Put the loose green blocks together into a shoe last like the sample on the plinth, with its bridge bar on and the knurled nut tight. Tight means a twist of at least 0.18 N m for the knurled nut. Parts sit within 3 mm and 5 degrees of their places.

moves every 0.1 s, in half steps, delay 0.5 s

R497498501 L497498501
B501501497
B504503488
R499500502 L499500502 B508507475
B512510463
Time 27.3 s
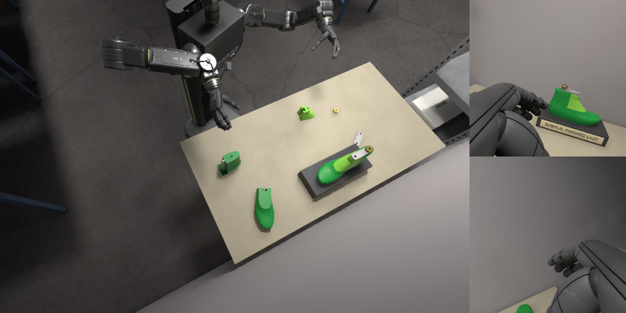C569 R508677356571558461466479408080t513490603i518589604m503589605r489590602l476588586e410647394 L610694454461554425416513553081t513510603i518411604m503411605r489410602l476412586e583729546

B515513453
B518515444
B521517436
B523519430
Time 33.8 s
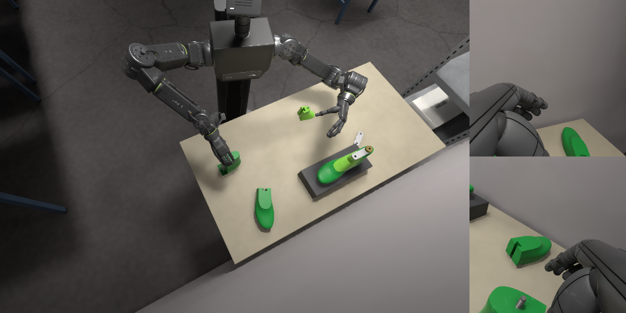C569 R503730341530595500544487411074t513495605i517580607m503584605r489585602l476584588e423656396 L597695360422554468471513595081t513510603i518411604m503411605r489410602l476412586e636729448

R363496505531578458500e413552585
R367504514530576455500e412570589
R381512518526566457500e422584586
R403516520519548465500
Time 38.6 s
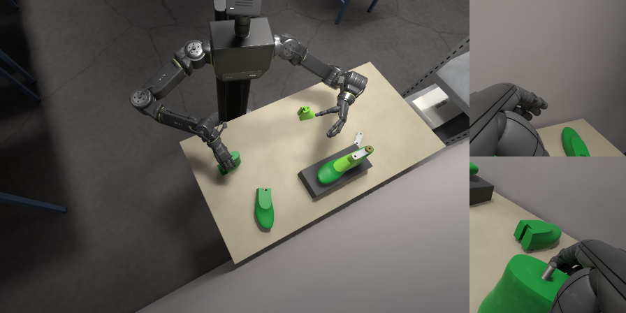C569 R505747341529596500545486412056t513505605i517576606m503572605r490573602l477573591e412709392 L597695360422554468471513595081t513510603i518411604m503411605r489410602l476412586e636729449

Rt500517498i500497499m500496498r500497499l500502500
Rt501529495i499491498m500492498
Rt501529494i499489498m500492498
Rt501530492i500485497m500488497r501496499l500498500
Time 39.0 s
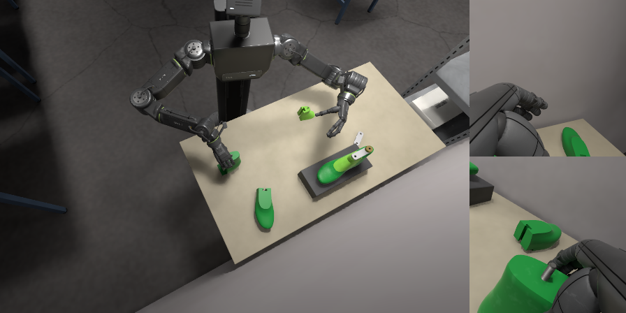C569 R505747341529596500545486412044t513508605i518565606m503564606r489565603l477561592e412709392 L597695360422554468471513595081t513510603i518411604m503411605r489410602l476412586e636729449

Ri500485497r501495499l500496500
Rt501529493
hold
hold
hold
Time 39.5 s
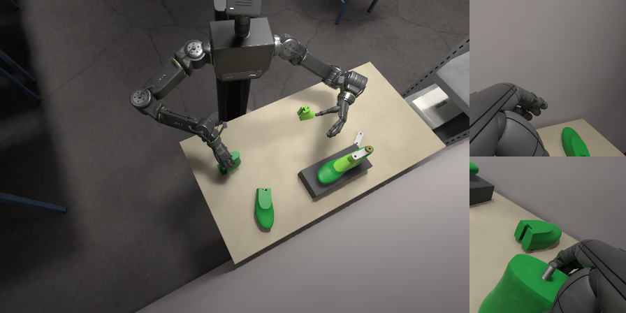C569 R505747341529596500545486412042t513510605i517565605m503565605r489565602l477563592e412709392 L597694361422554468471513595081t513510603i518411604m503411605r489410602l476412586e636729449

R506498501500510500500
R515496502500522500500
R525496501500534500500
R532496501500540500500
R534496502498544499500
R536496503498546499500
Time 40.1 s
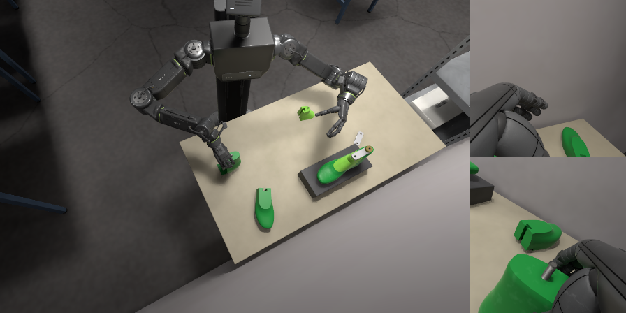C569 R505747341529596500545486412041t513510605i518564605m503564605r490565602l477559592e412709392 L597694360422554468471513595081t513510603i518411604m503411605r489410602l476412586e636729449

R537496504498546499500t500530492e566506458
R540496503498544499500e571476452
R542496505500544500500e581414444
R539494505500544500500e592358446 Le500500500
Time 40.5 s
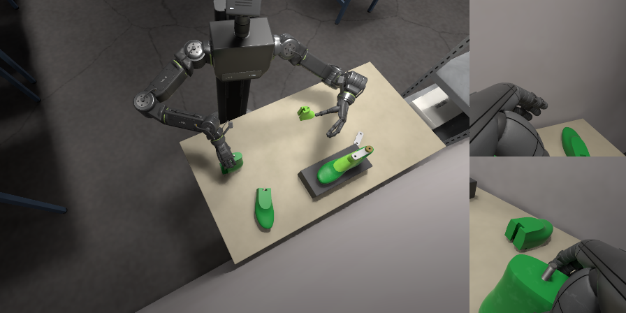C569 R509747341529596496530487405041t513510605i518564605m503564605r490565602l477559592e417711388 L597694360422554468471513595081t513510603i518411604m503411605r489410602l476412586e636729449

R534494502499546502500e609332456
R531494500499548502500e622342474
R529494499499548502500e628368490
R530494497499548502500e630394502
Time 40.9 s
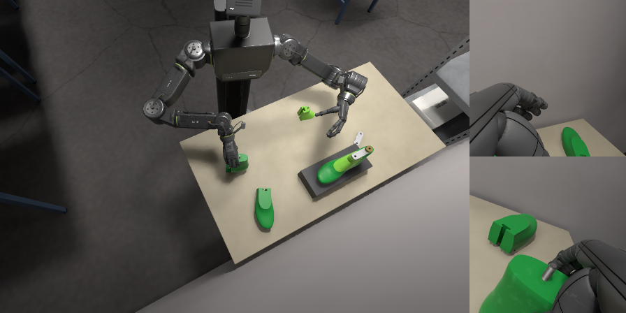C569 R515747341527596488503487401041t513510604i518564605m503564605r490565602l477559592e427712381 L597694360422554468471513595081t513510603i518411604m503411605r489410602l476412586e636729448

R532492498499546502500e628416513
R534492502499546502500e624434520
R536492503499546502500e618448526
R533492504500544500500e610460530
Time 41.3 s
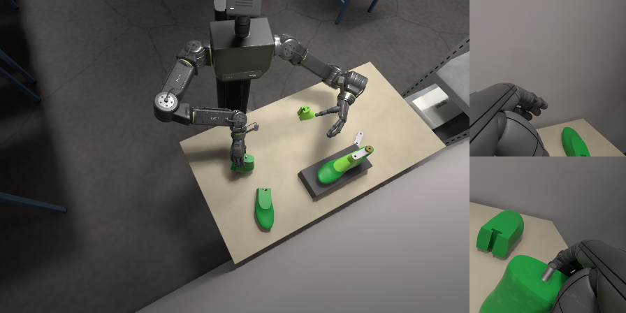C569 R522747341523596482477487404041t513510604i518564605m503564605r490565602l477559592e444687373 L597695360422554468470513595081t513510603i518411604m503411605r489410602l476412586e636729449

R530490504500540500500e599474530
R526490504498534499500e579484528
R517492503498522499500e552492518
hold
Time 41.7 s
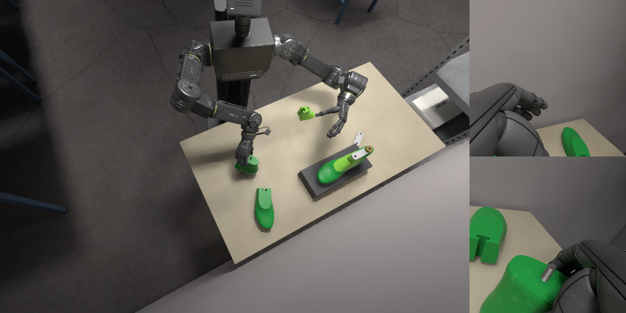C569 R528747340517596476451487414041t513510604i518564605m502564605r490565602l477559592e466671374 L597695360422554468471513595081t513510603i518411604m503411605r489410602l476412586e636729449

R501496503500504500500
hold
hold
R498498503t501522496i500489498m501491498r500497500
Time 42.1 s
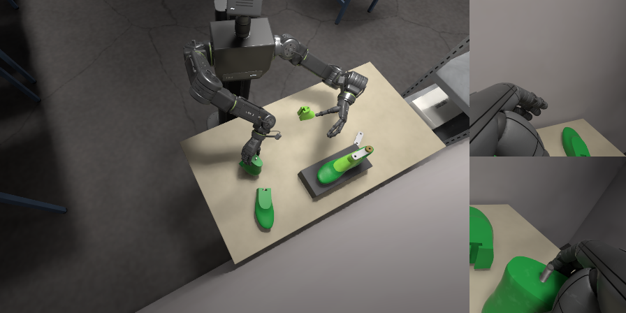C569 R533746341510596472431487429041t512511604i518564605m502564605r490565602l477559592e483665379 L597695360422554468471513595081t513510603i518411604m503411605r489410602l476412586e636729449

Rt500508500i500496500m501497500r500499500
Rt500499500i500501500m500501500r500501500l500501500
Rt500499500i500501500l500502500
Rt500499500i500502500m499502500r500502500l500503500
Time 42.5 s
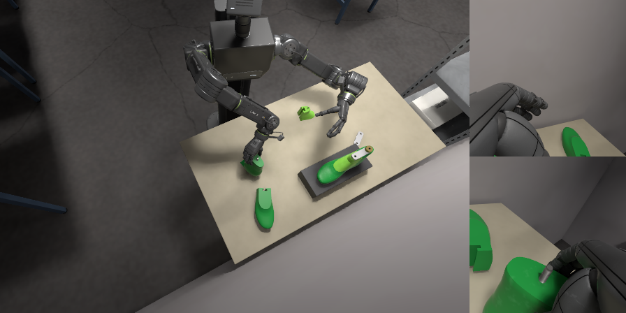C569 R534746341509596472427487433040t512511604i518564605m502564605r490565602l477559592e487665380 L597695360422554468471513595081t513510603i518411604m503411605r489410602l476412586e636728449

Rt500498500i500502500m500502500r500503500l500503500
Rt500495500i500505500m500505500r500506500l500507500
Rt501492500i500511500m501511499r500510500l500515499
Rt501488500i500518499m501517499r500514500l500517498
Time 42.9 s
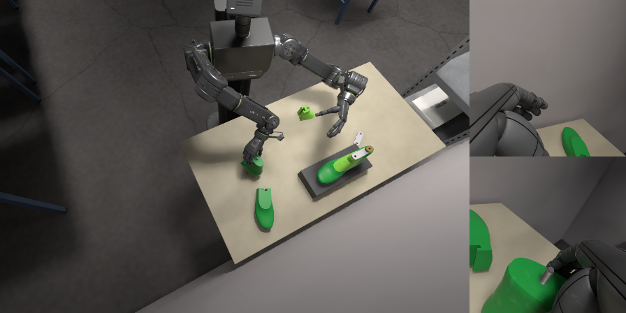C569 R534746341509595472427487433043t512509604i518565605m503566606r490566602l477559592e487665380 L597695361422554468471513595081t513510603i518411604m503411605r489410602l476412586e636729449

Rt500490500i500513499m501513499l500513497
Rt500494500i500505500m500506500r500507500
Rl500504498
R497494501m500499500
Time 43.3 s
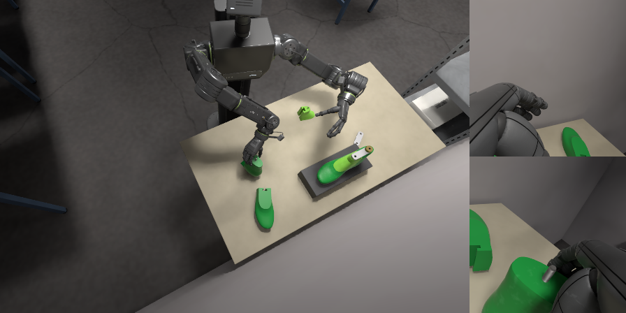C569 R534746341509596472427487433052t512506604i518570606m502570606r489571602l477566592e487665380 L597695360422554468471513595081t513510603i518411604m503411605r489410602l476412586e636729449

R497466501i500499500e498478511
R498432503e494454522
R497408505e488440530
R494406506e486440534
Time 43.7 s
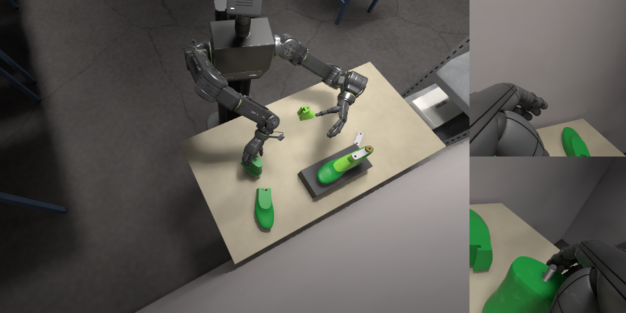C569 R534746341509596472427487433077t512495605i518585605m503585605r489584602l477580590e487665380 L597695360422554468471513595081t513510603i518411604m503411605r489410602l476412586e636729449

R495434504
R496466502
hold
hold
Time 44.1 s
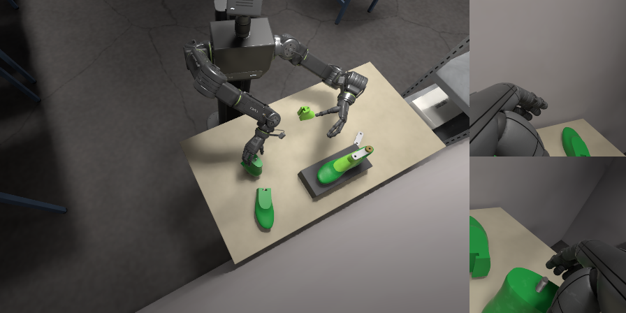C569 R534739341509595472427487433076t513495605i518583606m503584605r489584602l477583588e486661382 L597695360422554468471513595081t513510603i518411604m503411605r489410602l476412586e636729449

hold
hold
B501499507
B503496518
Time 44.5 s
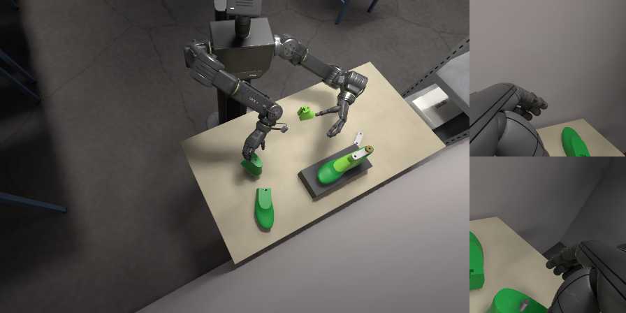C569 R534728341509596472427487433076t513495605i518583605m503584605r489584602l477583588e484653387 L597695361422554468471513595081t513510603i518411604m503411605r489410602l476412586e636729448

B505493531
B507491543
B508490554
B510488562
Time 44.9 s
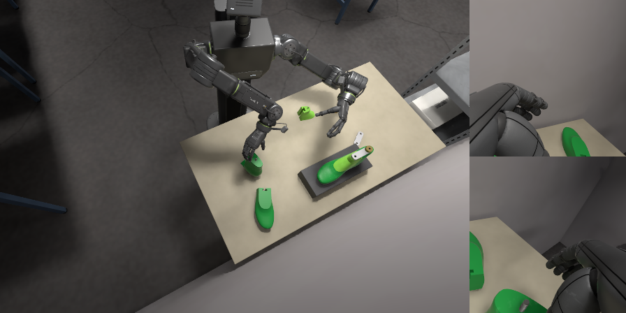C569 R535728341509596472428487432076t513495605i518583605m503584605r489584602l477583588e484653386 L598694361422554468470513594081t513510603i518411604m503411605r489410602l476412586e636729449

B511487569
B511486573
B512485575
B512485574
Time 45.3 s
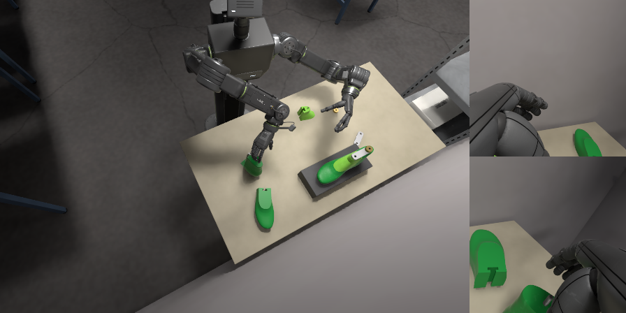C569 R545728341512596473435487425076t513495605i518583605m503584605r489584602l477583588e489653382 L606695367426554460460513591081t513510603i518411604m503411605r489410602l476412586e636729457

B511486571
B510488566
B509489559
B508490549
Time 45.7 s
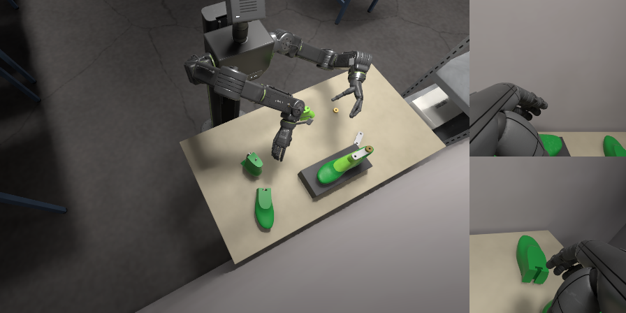C569 R568728345517596476452487413076t513495605i518583605m503584605r489584602l477583588e504653373 L622695384436554445442513580081t513510603i518411604m503411605r489410602l476412586e632729477

B506492537
B504495525
B502498512
hold
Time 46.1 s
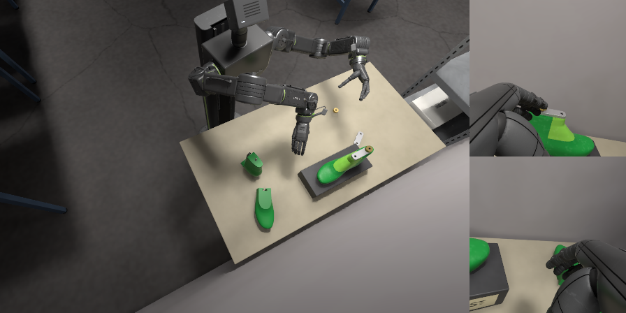C569 R591728355522596480474487404076t513495605i518583605m503584605r489584602l477583588e524653367 L634695405451554432425513565081t513510603i518411604m503411605r489410602l476412586e621729500

hold
hold
hold
Ri500501500
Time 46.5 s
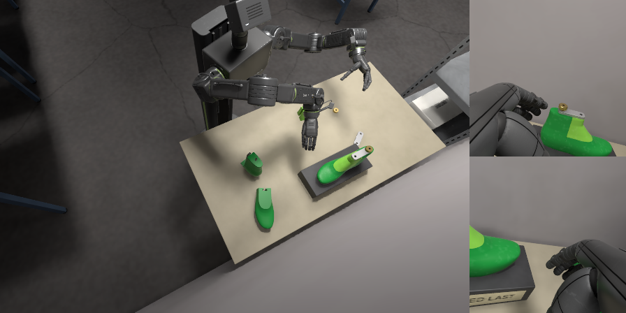C569 R598728359524596482481487403076t513495605i518583605m503584605r489584602l477583588e530653366 L637694412456554428420513559081t513510603i518411604m503411605r489410602l476412586e616729506

Rt500496499i500506498m500503500
Rt499487495i500515493m500511496r500507497l499504498
Rt499480489i500518490m500518492r500513495l499508496
Rt499480487i500517490m500519490r500521489l498517487
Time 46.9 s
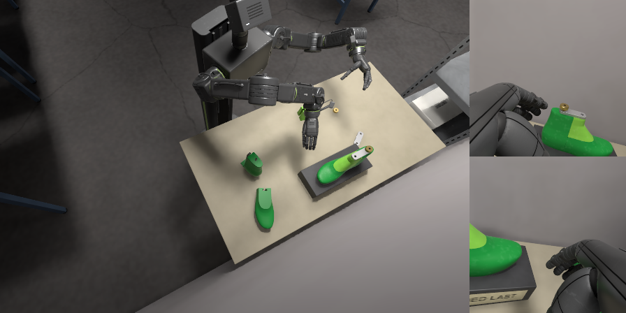C569 R598728359524596482482487403076t513495605i518583605m503584605r489584602l477583588e531653366 L637695413456554428420513559081t513510603i518411604m503411605r489410602l476412586e616729506

Rt499486489i500513490m500516490r500517491l498518485
Rt501493494m500510493l499513488
Rt501497497r500507495
Rl499503496
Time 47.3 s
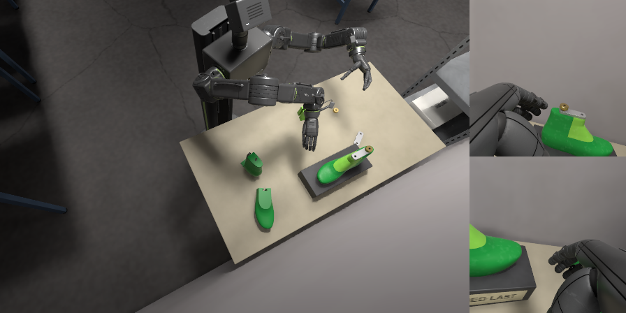C569 R598728359524596482481487403080t512483600i518597600m503594601r489591600l476586587e531653366 L637695412456554428420513559081t513510603i518411604m503411605r489410602l476412586e616729506

R493500496500496500500t500503503i500496504m500495504r500495504l501497504
R483504482500488500500t500505504r500494504
R472510466500476500500i500495504m500495504r500494504
R460516450500466500500t500503502i500495503m500496503
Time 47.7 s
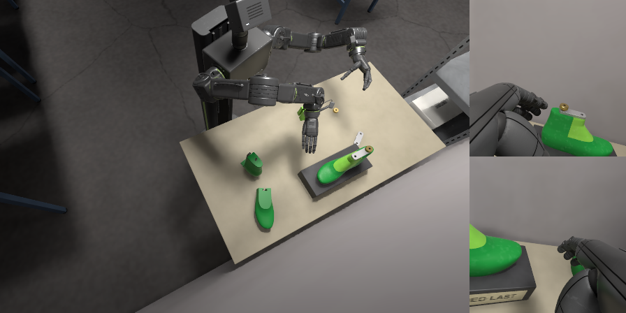C569 R598728359524596482481487403080t512469590i518609590m503610591r489608591l475603573e531653366 L637695412456554428420513559081t513510603i518411604m503411605r489410602l476412586e616729506

R454518441502458501500t500502502
R452520437502456501500t500502502e420512420
R450520436502456501500t501500500i500501500e411524412
R450522436502456501500t500505503i500497502m500497501e400542406
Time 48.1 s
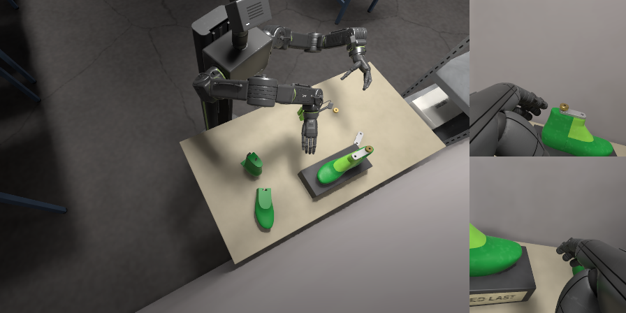C569 R597729358524596483486486402080t512472592i518606593m503606595r489605593l476600576e529653365 L637695413456554428420513559081t513510603i518411604m503411605r489410602l476412586e616729506

R448520435502454501500t500501501i500500501m501500500e389554409
R448522435502454501500t500505502i500498501m500499500e382572413
R449522434500456500500t500499499i500501499m500501499e379578426
R450524432500456500500m500501500e379582440
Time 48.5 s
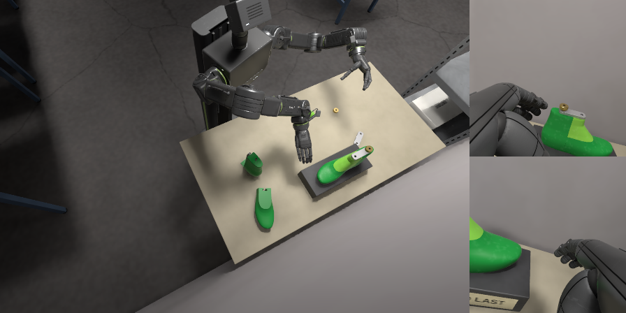C569 R590732348527596490510487401080t512475595i518602596m503603597r489603594l476600576e518652354 L637695412456554428420513559081t513510603i518411604m503411605r489410602l476412586e616729506

R450522432500456500500e380582455
R452522433500456500500e392578469
R451522435502456501500e401570482
R451522435502454501500e414560492
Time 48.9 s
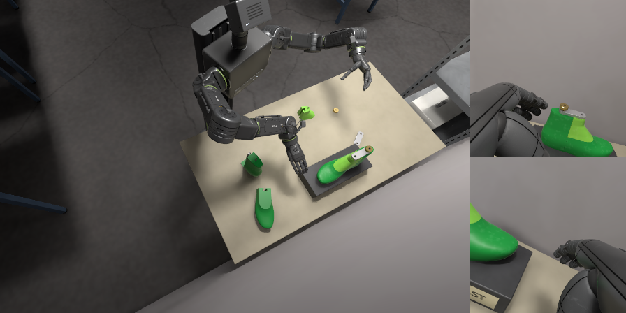C569 R580737335528596500541488409080t513479597i518601597m503601597r489603594l476600576e494664335 L637695412456554428420513559081t513510603i518411604m503411605r489410602l476412586e616729506

R451522435502454501500e427554497
R452520433500454500500e445538502
R452520433500456500500e458528503
R453520431500456500500
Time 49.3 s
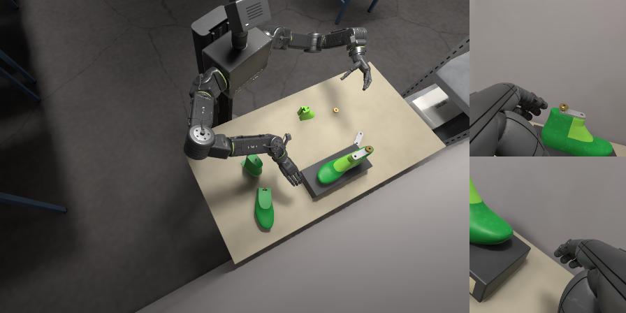C569 R573740325526596507561489421080t513477596i518602596m504603597r489603594l476600576e479674329 L637694412456554428420513559081t513510603i518411604m503411605r489410602l476412586e616729506

R455520432500456500500
R455520432500454500500
R454520434500454500500
R453520436501454498500
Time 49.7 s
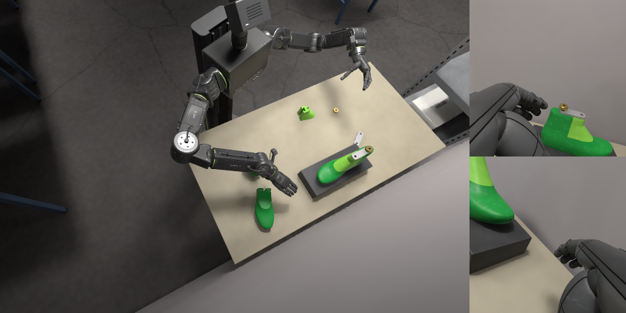C569 R564745312521596516582491444080t513477596i518602596m504603597r489603594l476600576e463685328 L637694412456554428420513559081t513510603i518411604m503411605r489410602l476412586e616729506

R454520441501454498500
R459518449501458498500
R467514461498466499500
R480508479498480499500
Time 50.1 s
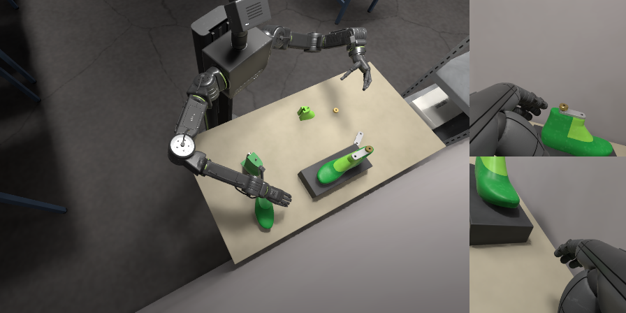C569 R556749300515596521594492468080t513477596i518602596m504603597r489603594l476600576e461692328 L637694412456554428420513559081t513510603i518411604m503411605r489410602l476412586e616729506

hold
hold
hold
hold
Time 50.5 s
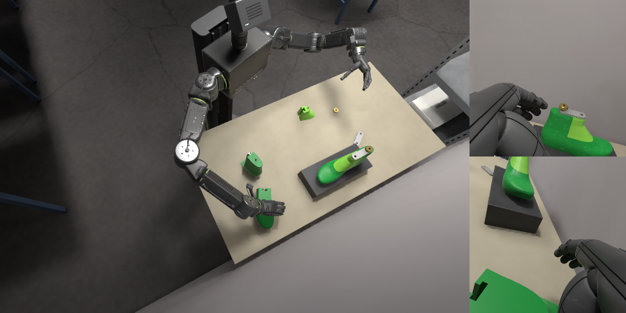C569 R548752290510596526599491492080t513477596i518602596m504603597r489603594l476600576e466698327 L637694412456554428420513559081t513510603i518411604m503411605r489410602l476412586e616729506

hold
hold
hold
R501498503
hold
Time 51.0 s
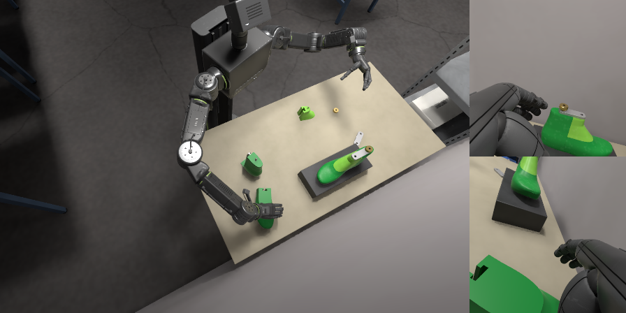C569 R547753289509596525600491496080t513477596i518602596m504603597r489603594l476600576e467699327 L637694412456554428420513559081t513510603i518411604m503411605r489410602l476412586e616729507

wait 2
R496532502
R494566501502500501500e516522500
R494582501
R496574502
R496548502
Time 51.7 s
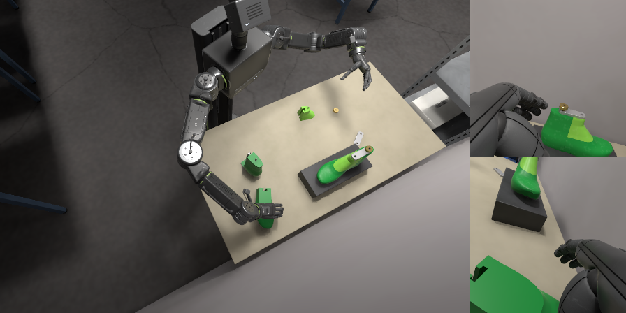C569 R548753289509596525600491496080t513477596i518602596m504603597r489603594l476600576e467699327 L637694412456554428420513559081t513510603i518411604m503411605r489410602l476412586e616729506

hold
hold
Rt500502502i500499501m500497502r500498502l501498502
Rt500508505i500493505m500491505r500492505l501493506
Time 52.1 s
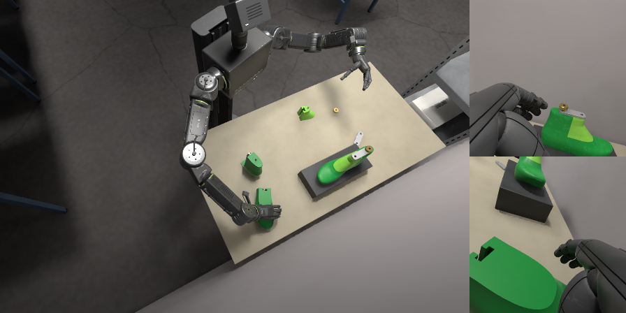C569 R547765289509596526600492496080t513477596i518602596m504603597r489603594l476600576e470704326 L637694412456554428420513559081t513510603i518411604m503411605r489410602l476412586e616729506

Rt500512507i500489507m500488507r500488507l500489509
Ri500488507m500488505r500488506l500490508
Rt500505503i500488505m500489503r500489504l500491506
Rt500506502i500488503m500489501r500490502l501490505
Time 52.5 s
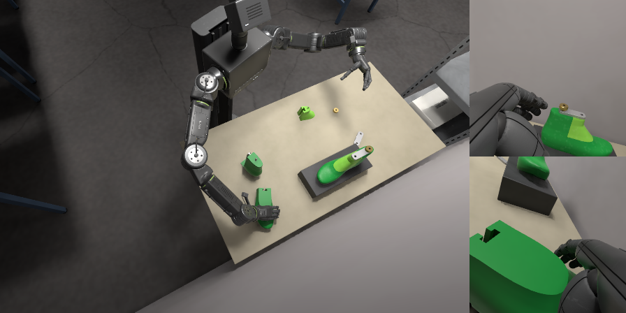C569 R547768289509596526600492496080t513477596i518602596m504603598r489603594l476600576e470705327 L637694412456554428420513559081t513510603i518411604m503411605r489410602l476412586e616729506

Rt500503501m500498501r500498501l500501500
Rt500507502i500497501m500499500r500499500
Rt499519505i500494502m500497501r500499500l500505497
R499500502t500530504i500486502m500492500r500497501l500501499
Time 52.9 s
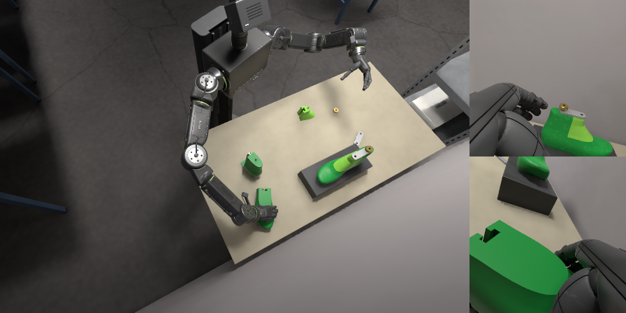C569 R547768289509596526600492496080t513488602i518591603m504589604r489591601l476589585e470705327 L637694412456554428420513559081t513510603i518411604m503411605r489410602l476412586e616729506

Rt500532503i499483502m500491500r500495501
Rt500531503
Rm500490500r501495501l500501499
Rm500491501
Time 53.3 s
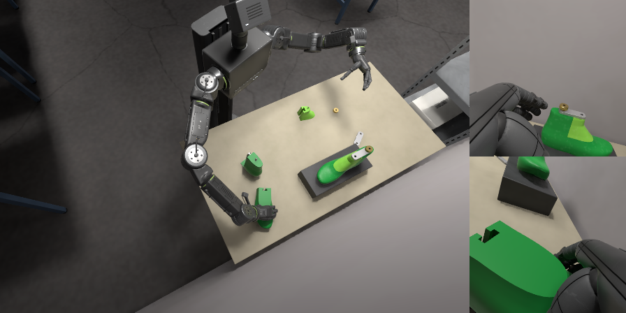C569 R547768289509596526600492496080t513488603i518585605m504586605r489587602l476588586e470705327 L637694412456554428420513559081t513510603i518411604m503411605r489410602l476412586e616729506

hold
hold
R491500504500510500500
R481498507500522500500
R468498511498534499500
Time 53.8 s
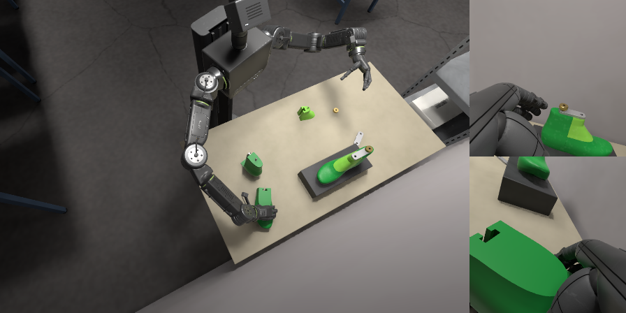C569 R547768289509596526600492496080t513490603i518584605m503585605r490587602l477589584e470705327 L637694412456554428420513559081t513510603i518411604m503411605r489410602l476412586e616729506

R459498513498540499500
R456498515500544500500
R457498516500544500500
R460498515500544500500
R460498515501544498500
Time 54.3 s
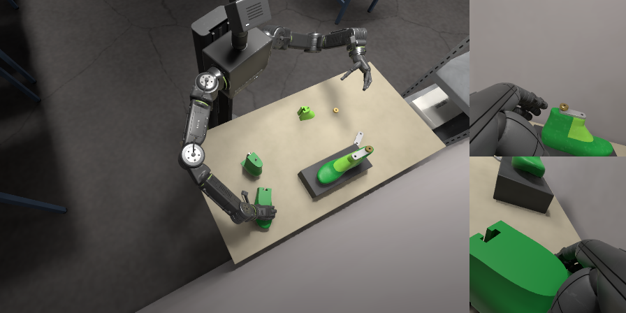C569 R545768290511596525599492486080t513491604i517585605m503586605r490587602l477589584e464703327 L637695412456554428420513559081t513510603i518411604m503411605r489410602l476412586e616729506

R460498515501544498500
R461498518501544498500
R461498518501544498500t498529503r500495501
R462498516500544500500
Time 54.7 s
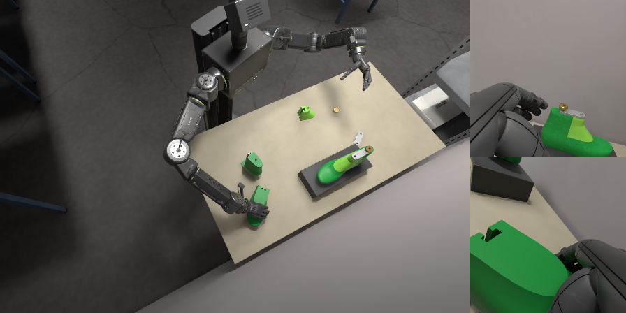C569 R538767292516596521593493463080t513491604i517585605m503586605r490587602l477589584e455701330 L637694412456554428420513559081t513510603i518411604m503411605r489410602l476412586e616729506

R463498515500546500500
R461498514500546500500
R461498514498546499500
R461498514498544499500
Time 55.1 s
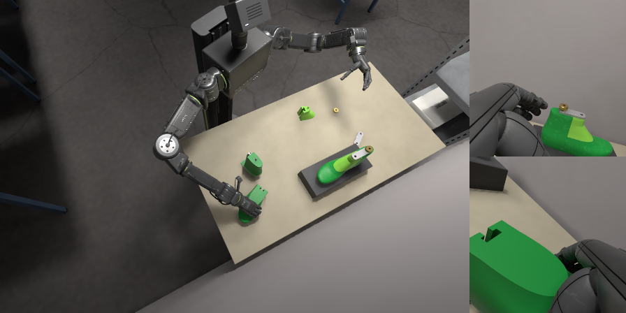C569 R531767294522596515577492437080t513491604i517585605m503586605r490587602l477589584e443697335 L637694412456554428420513559081t513510603i518411604m503411605r489410602l476412586e616729506

R463498515498544499500
R463498515498544499500
R461498514498546499500
R464496513498544499500
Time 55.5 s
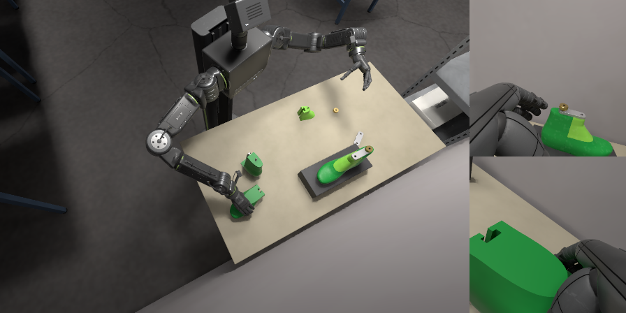C569 R524767296525596509557493418080t513491604i517585605m503586605r489587602l477589584e435699339 L637694412456554428420513559081t513510603i518411604m503411605r489410602l476412586e616729506

R465496511500540500500
R469496512500534500500
R480498509500522500500
hold
